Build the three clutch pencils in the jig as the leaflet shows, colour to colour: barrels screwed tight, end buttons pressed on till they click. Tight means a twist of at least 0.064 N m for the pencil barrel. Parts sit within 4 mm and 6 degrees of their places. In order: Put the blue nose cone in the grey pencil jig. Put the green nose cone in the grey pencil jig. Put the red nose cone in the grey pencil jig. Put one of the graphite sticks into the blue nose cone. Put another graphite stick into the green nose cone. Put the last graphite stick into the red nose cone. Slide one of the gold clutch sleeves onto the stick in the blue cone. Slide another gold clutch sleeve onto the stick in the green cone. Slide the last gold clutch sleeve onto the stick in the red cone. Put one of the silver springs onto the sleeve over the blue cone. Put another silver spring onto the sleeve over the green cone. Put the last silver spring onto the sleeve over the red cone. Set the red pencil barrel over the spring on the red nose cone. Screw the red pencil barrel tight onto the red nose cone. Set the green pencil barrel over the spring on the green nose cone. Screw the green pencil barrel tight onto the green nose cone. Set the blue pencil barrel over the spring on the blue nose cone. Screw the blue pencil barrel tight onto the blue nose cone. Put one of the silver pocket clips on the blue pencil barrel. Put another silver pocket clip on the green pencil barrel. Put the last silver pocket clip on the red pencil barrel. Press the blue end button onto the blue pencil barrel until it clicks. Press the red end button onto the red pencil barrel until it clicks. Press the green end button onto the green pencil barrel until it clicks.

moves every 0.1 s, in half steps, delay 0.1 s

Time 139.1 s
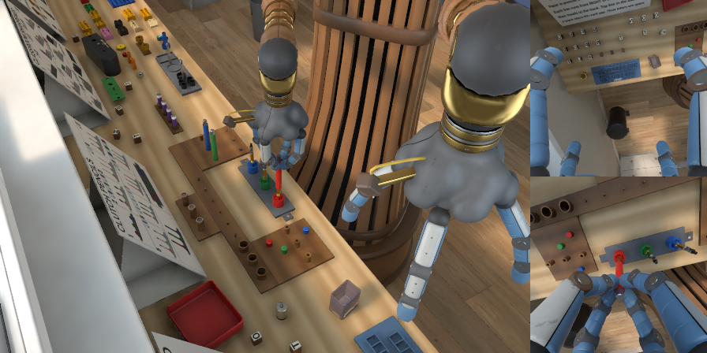C546 R507714471499600500552501586009t500487678i514500679m500516679r486500679e511643575 L555634351500600499411500546195t500610679i610500679m500390679r390500679e585594447

R499508503
R500508504
R500510504
R499510503
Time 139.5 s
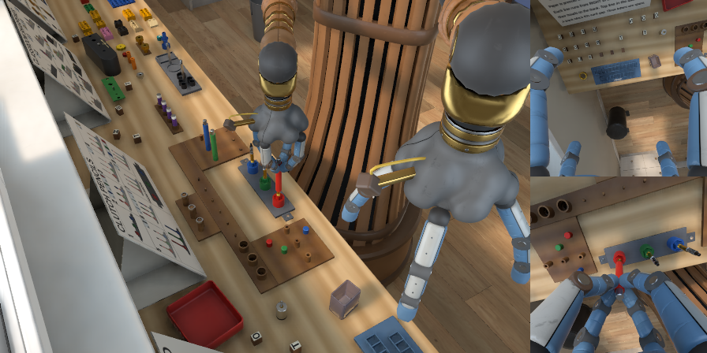C546 R507717471499600500552501586009t500487678i514500679m500516679r486500679e511643576 L555634351500600499411500546195t500610679i610500679m500390679r390500679e585594447

R499508503
R499508503
R501508502
R501506502
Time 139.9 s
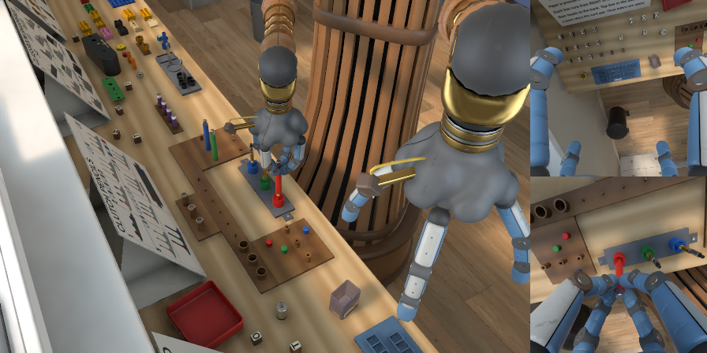C546 R507719471499600500552501586009t500487678i514500679m500516679r486500679e511643576 L555634351500600499411500546195t500610679i610500679m500390679r390500679e585594447

R499504503
R499504503
R499504503
hold
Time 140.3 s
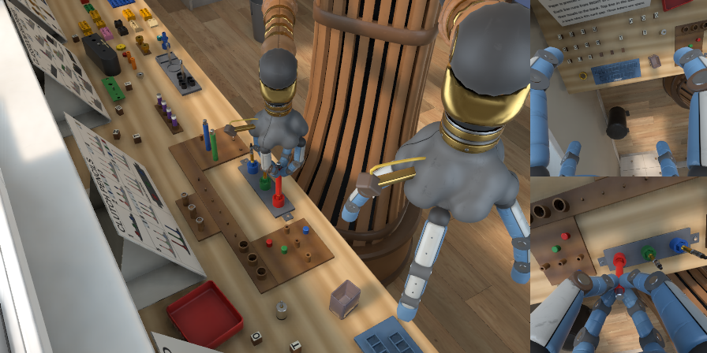C546 R507720471499600500552501586009t500487678i514500679m500516679r486500679e511643575 L555634351500600499411500546195t500610679i610500679m500390679r390500679e585594447

hold
R499502503500540500500t500509495i480503488m501479487r520503488
R499502503500582500500t500508495i482503489m501481488r518503489
R499502503500594500500t500508496i483503490m501482489
R499502503500596500500t500507496r517502490
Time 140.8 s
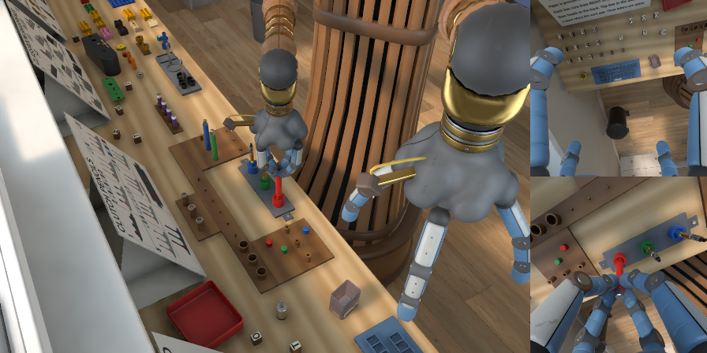C546 R507720471499600500575501567009t500487678i514500679m500516678r486500679e511643575 L555634351500600499411500546195t500610679i610500679m500390679r390500679e585594447

R500502504499596498500
R500502504499596498500m500483490
R499502503500596500500i484503490r516502490
R499502503500596500500
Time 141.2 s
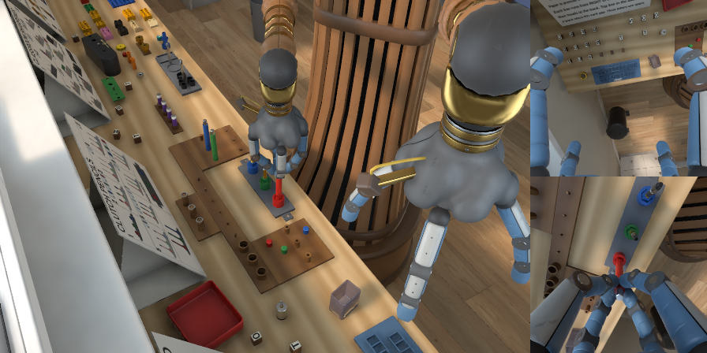C546 R508720472500600500600500500010t500487678i515500679m500516678r486500679e511643575 L555634351500600499411500546195t500610679i610500679m500390679r390500679e585594447

R499502503499594498500
R499502503499594498500e511498494
R499502503500596500500
R501502504500600500500
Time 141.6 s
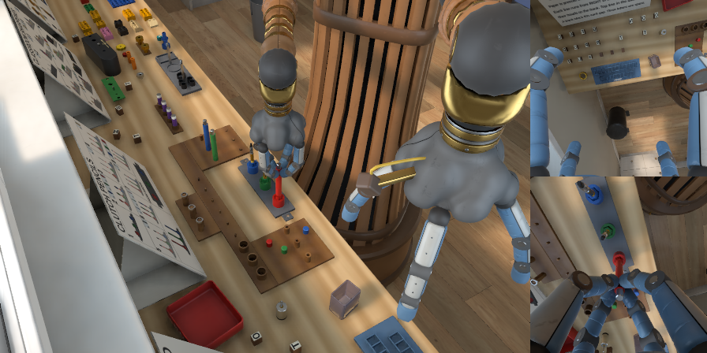C546 R508720471500600500576500435010t500487678i515500678m500516678r486500679e511643575 L555634351500600499411500546195t500610679i610500679m500390679r390500679e585594447

R499502503499598498500
R497502503499596498500
R497502503500594500500
R499502503500594500500
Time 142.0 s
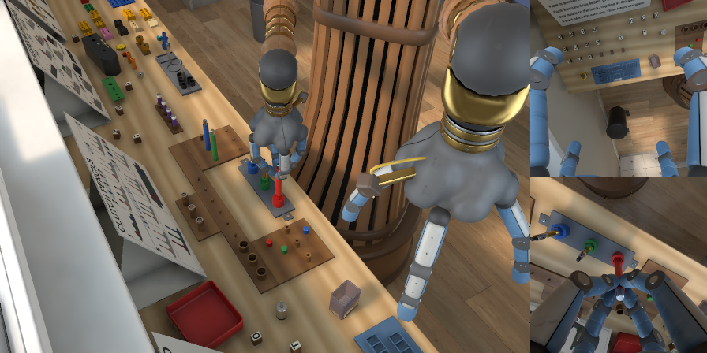C546 R509720470501600500512500401009t500487678i515500679m500516678r486500679e512643575 L555634351500600499411500546195t500610679i610500679m500390679r390500679e585594447

R499502503499596498500
R499502503499596498500
R499502503500596500500t501506497i484503491r516502491
R500502504500596500500
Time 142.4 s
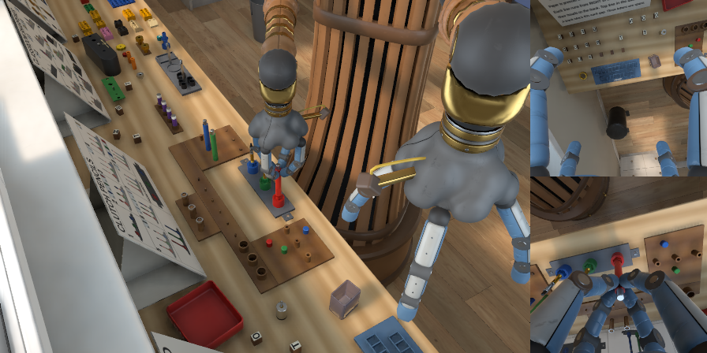C546 R509720469501600499443500418009t500487678i515500679m500516678r486500679e512643575 L555634351500600499411500546195t500610679i610500679m500390679r390500679e585594447

R498502505498594501500
R498502505498594501500
R498502505499596498500e511500496
R497502503499596498500
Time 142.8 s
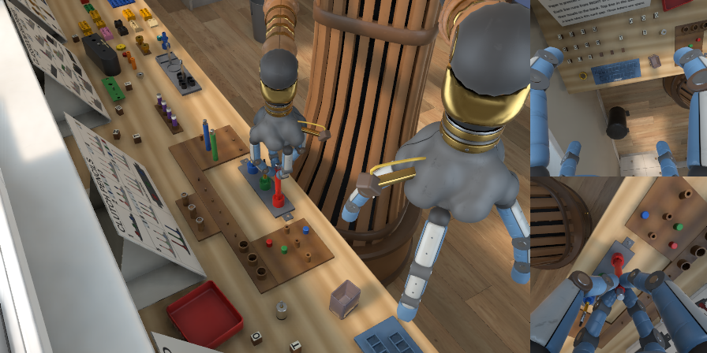C546 R508720469500600499401500484010t500487678i515500679m500516678r486500679e513643575 L555634351500600499411500546195t500610679i610500679m500390679r390500679e585594447

R501502502500598500500
R499502503500596500500
R500502504500596500500
R498502505500596500500t500504498i491502496m500490495r509501496
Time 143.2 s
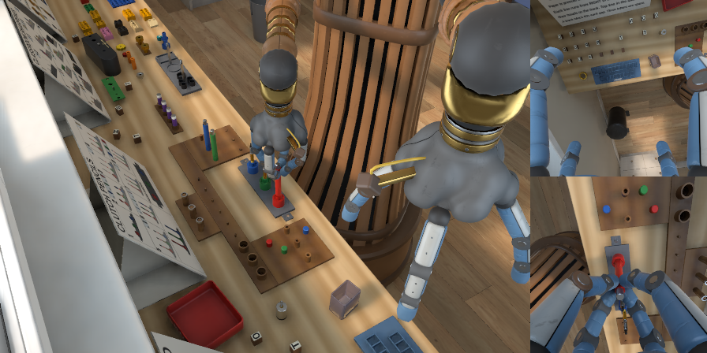C546 R507720469500600499411501546010t500487678i515500679m500516678r486500679e513643575 L555634351500600499411500546195t500610679i610500679m500390679r390500679e585594447

R499504503498594501500t500501500i499500500m500499500r501500500
R499504503498590501500t500499500i501500500m500501500r499500500
R500504504500572500500t500498500i501500500m500502500r498500500
R500504504499542498500t500498499i502501499m500502499r498500499
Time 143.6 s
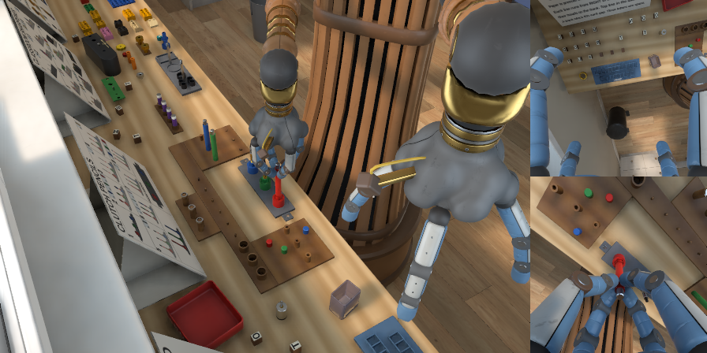C546 R507720469499600499463501593012t500486679i516499680m500517679r485500679e513643575 L555634351500600499411500546195t500610679i610500679m500390679r390500679e585594447

R499500503500482500500t500497499i502501499m500502499r498500499
R499498503500430500500t500497500i504501500m500503500r497500500
R501498502500408500500i502500500m500502500
R499498503498406501500t500498500m500500501
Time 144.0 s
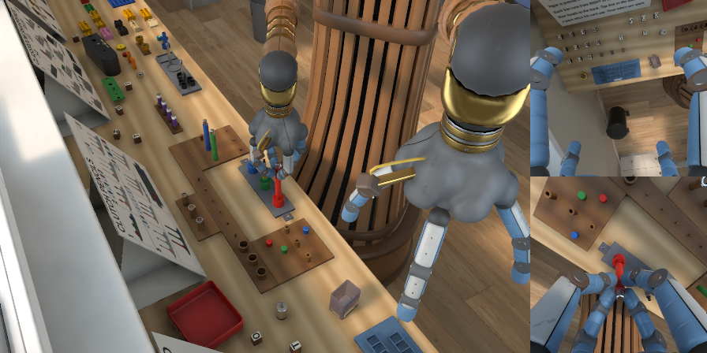C546 R507721469500600499448501585018t500482678i519500679m500520678r482500679e513643575 L555634351500600499411500546195t500610679i610500679m500390679r390500679e585594447

R499498503498406501500t500498500
R497498503500406500500r499500500
R500498504500406500500
R501498504500406500500
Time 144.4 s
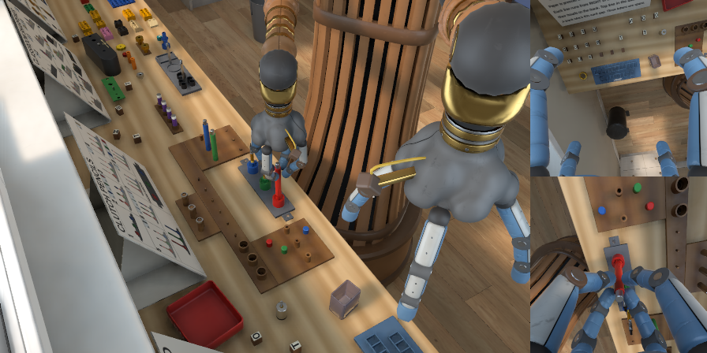C546 R507721469500600498407501537020t500481678i519500679m500520679r481500679e512643575 L555634351500600499411500546195t500610679i610500679m500390679r390500679e585594447

R499500503500406500500
R499500503500406500500
R499498503500406500500e511498494
R499498503498406501500
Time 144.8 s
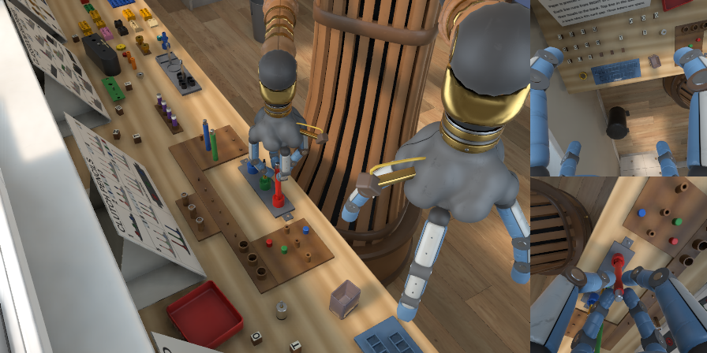C546 R508721469501600499409500458020t500480678i519500679m500520679r480500679e512643575 L555634351500600499411500546195t500610679i610500679m500390679r390500679e585594447

R501498504500406500500
R497498503501406502500
R501498502501406502500
R501500502500406500500
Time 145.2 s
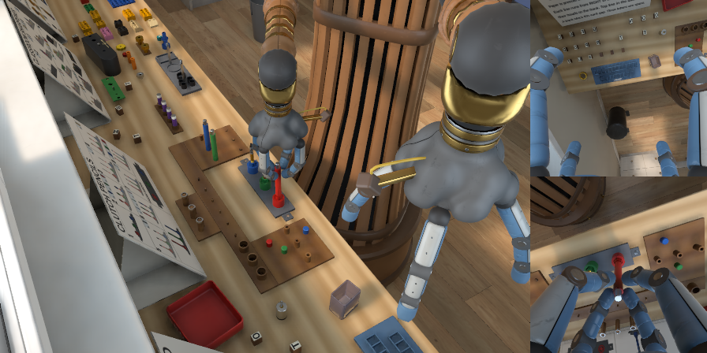C546 R509721470501600499452500412020t500480678i519500679m500520679r480500679e512643575 L555634351500600499411500546195t500610679i610500679m500390679r390500679e585594447

R501500502500406500500
R500498504498406501500
R500498504498408501500
R499500503500408500500
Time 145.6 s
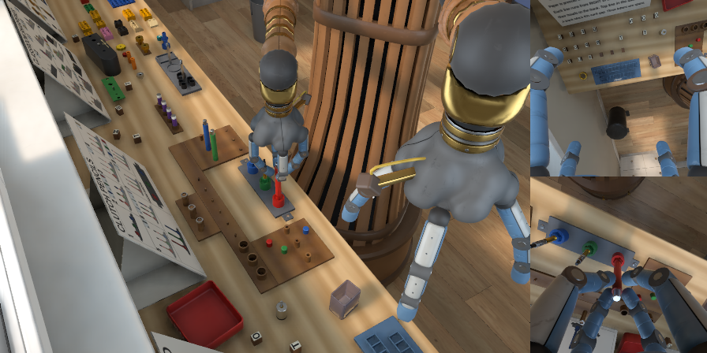C546 R509721471501600500523500403020t500480678i519500679m500520679r480500679e511643576 L555634351500600499411500546195t500610679i610500679m500390679r390500679e585594447

R501500502501406502500
R501498502501406502500
R499496503500406500500
R501498502500406500500
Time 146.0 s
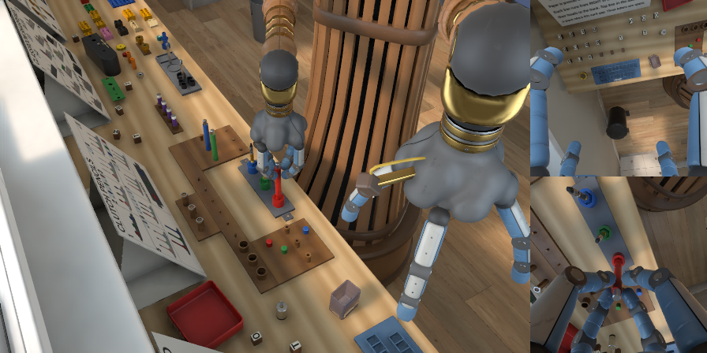C546 R508721472500600501581500442020t500480678i519500679m500520679r480500679e511643576 L555634351500600499411500546195t500610679i610500679m500390679r390500679e585594447

R499498503498406501500
R500498504498406501500
R500498504500406500500
R501498502501406502500
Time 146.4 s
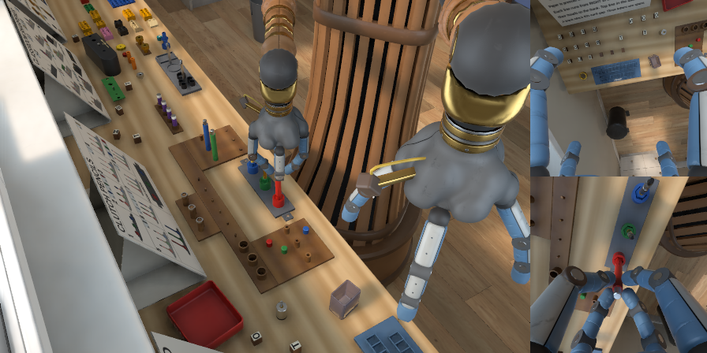C546 R508721472500600500599500510020t500480678i519500679m500520679r480500679e511644576 L555634351500600499411500546195t500610679i610500679m500390679r390500679e585594447

R499500503501406502500
R500500504500414500500t500503501i496500500m500496500r504500500
R500498504500432500500t500504501i495500500m500495500r505500500
R499498503498454501500t500505500i495500500m500494500r505500500
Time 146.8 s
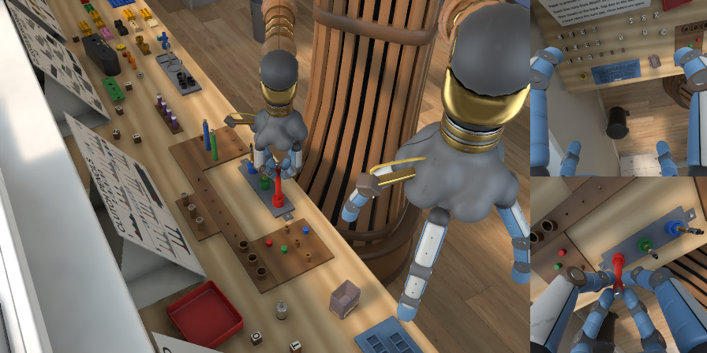C546 R507721471499600500569500572019t500481679i519500679m500519679r481500679e511643576 L555634351500600499411500546195t500610679i610500679m500390679r390500679e585594447

R499498503498478501500t500506500i495500500m500494500r506500500
R499498503500494500500t500502499i498500499m500497499r503500499
Rt500505497i492500495m500492495r508500495
Rt500509494i487499492m500486491r513500491
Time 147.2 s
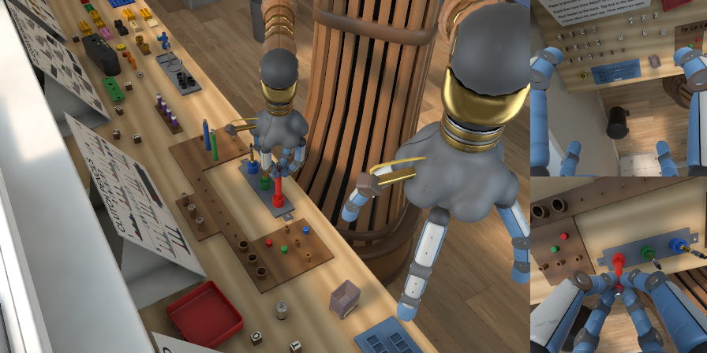C546 R507720471499600500551501586012t500484680i516500680m500516681r484500680e510643576 L555634351500600499411500546195t500610679i610500679m500390679r390500679e585594447

Rt500511493i484499490m500484490r516500490
Rt500510494i485499491m500485491r515500491
R501498502499512498500i486500492
R501498502499548498500
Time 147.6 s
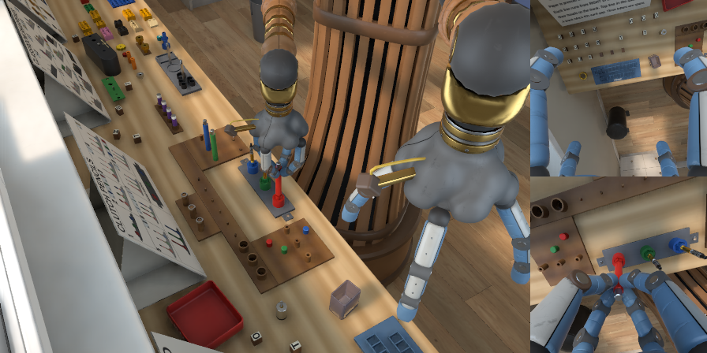C546 R507721471499600500553501585009t500485679i514500678m500514679r485500679e510643576 L555634351500600499411500546195t500610679i610500679m500390679r390500679e585594447

R499500503500580500500
R499500503500592500500
R499500503500594500500
R499500503500594500500
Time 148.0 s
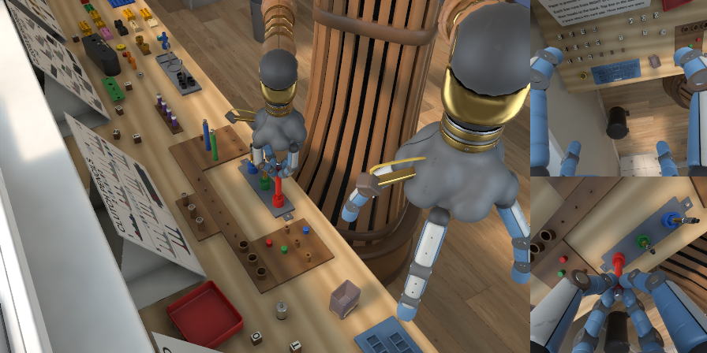C546 R507721472499600500591501541009t500485679i514500678m500514679r485500679e510643576 L555634351500600499411500546195t500610679i610500679m500390679r390500679e585594447

R499500503500594500500
R501498502499594498500
R501498502499594498500
R499498503500594500500
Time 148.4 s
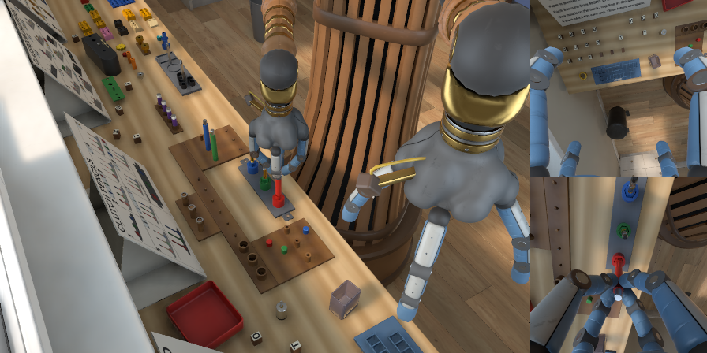C546 R508721472500600500598500479009t500485679i514500678m500514679r485500679e510643576 L555634351500600499411500546195t500610679i610500679m500390679r390500679e585594447

R499498503500594500500
R499498503499594498500
R499498503499594498500
R499498503500594500500
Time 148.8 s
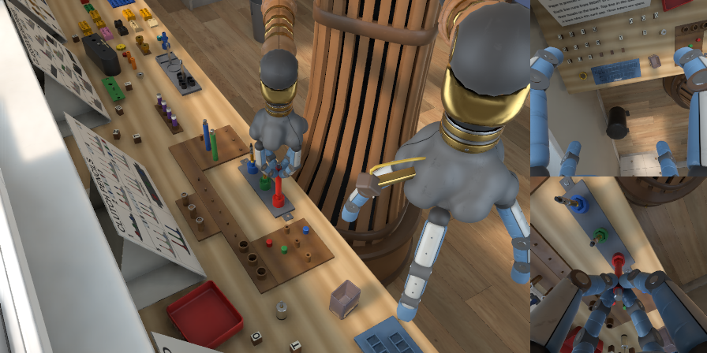C546 R509721471500600500559500419009t500485679i514500678m500514679r485500679e510644576 L555634351500600499411500546195t500610679i610500679m500390679r390500679e585594447

R499498503500594500500
R501498502499594498500
R501498502499594498500
R499498503500594500500
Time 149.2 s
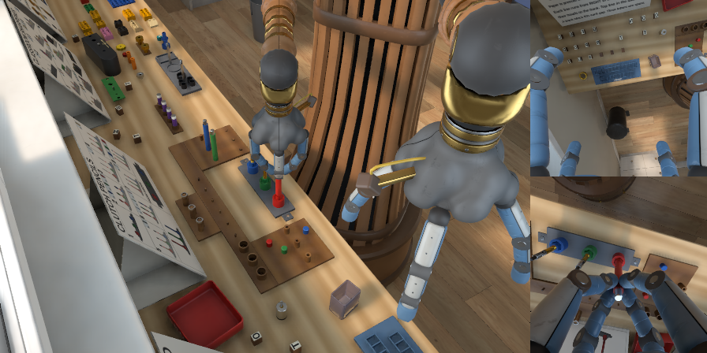C546 R509721471501600500490500400009t500485679i514500678m500514679r485500679e510643576 L555634351500600499411500546195t500610679i610500679m500390679r390500679e585594447

R499498503500594500500
R499498503499594498500
R499500503499594498500
R500500504500594500500
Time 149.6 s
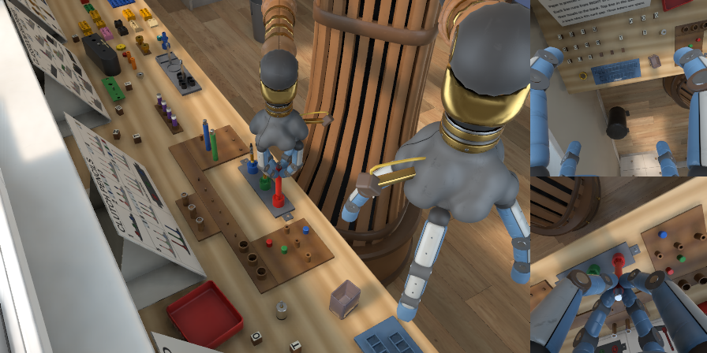C546 R509721470501600499427500432009t500485679i514500678m500514679r485500679e510643576 L555634351500600499411500546195t500610679i610500679m500390679r390500679e585594447

R500498504500594500500
R501498502497594499500
R499498503497594499500i486499493r514501492e511498494
R499498503500594500500
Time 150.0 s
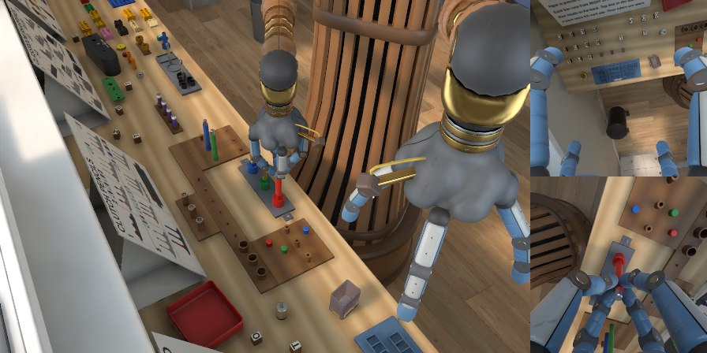C546 R508721469500600498400500498009t500485679i514500678m500514679r485500678e510644576 L555634351500600499411500546195t500610679i610500679m500390679r390500679e585594447

R501500502500606500500
R499500503500604500500t500509495i487499492m501486492
R499500503499596498500t500504498i494500497m500493497r507500497
R499500503499594498500t500499500i500501500m499500500r499500500
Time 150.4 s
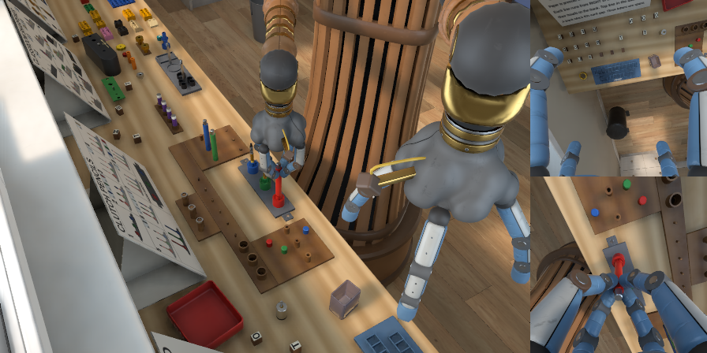C546 R507721470499600499424500565009t500485679i514500679m500514679r485500679e512643576 L555634351500600499411500546195t500610679i610500679m500390679r390500679e585594447

R500500504500586500500i501500500m500501500
R501500504500568500500t500499500i502500500m500502500r498500500
R501500504500530500500t500498499i502500499m500502499r498500499
R499500503500468500500t500497500i503500500m500503500r497500500
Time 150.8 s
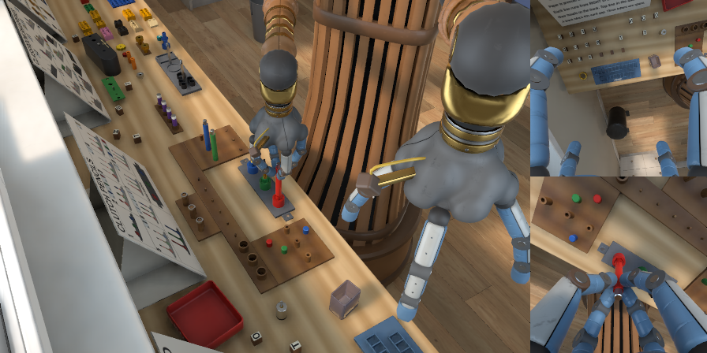C546 R507721470499600499480501598014t500483679i517500679m501516679r483500679e512643576 L555634351500600499411500546195t500610679i610500679m500390679r390500679e585594447

R499498503500422500500t500497500r498500500
R499498503498406501500t500499500m500503500r498500500
R499498503498406501500r499500500
R499498503500406500500
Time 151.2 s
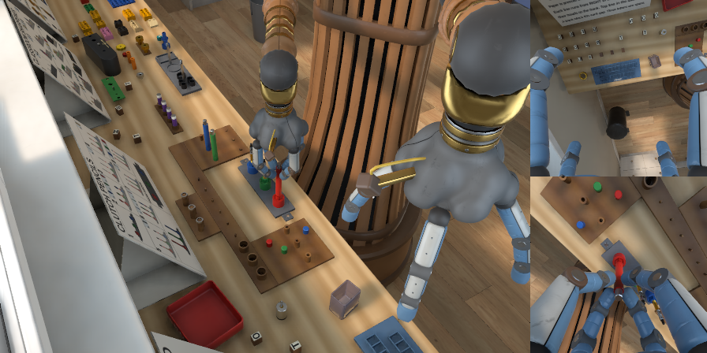C546 R507721470499600499437501578019t500480679i519500679m500519679r481500679e511643576 L555634351500600499411500546195t500610679i610500679m500390679r390500679e585594447

R499498503500406500500
R499498503500406500500
R501498502500406500500
R499498503500406500500
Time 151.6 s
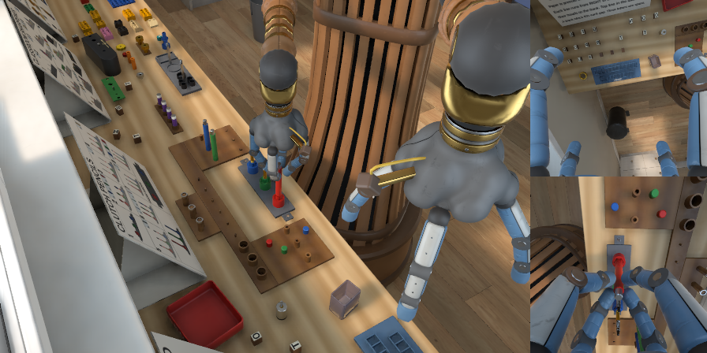C546 R508721470500600499401501516020t500481679i519500679m500520679r481500679e511643576 L555634351500600499411500546195t500610679i610500679m500390679r390500679e585594447

R501498502500406500500
R498498501498406501500
R499498503498406501500
R499500503501406502500
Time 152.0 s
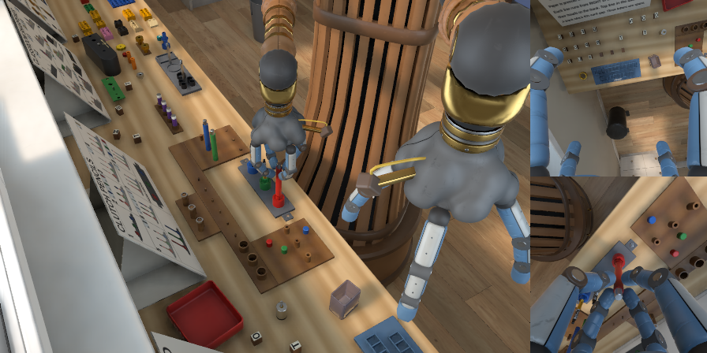C546 R509721470501600499421500439020t500481679i519500679m500520679r481500679e510643576 L555634351500600499411500546195t500610679i610500679m500390679r390500679e585594447

R499500503501406502500
R501498502500406500500
R499498503500408500500
R499498503500408500500
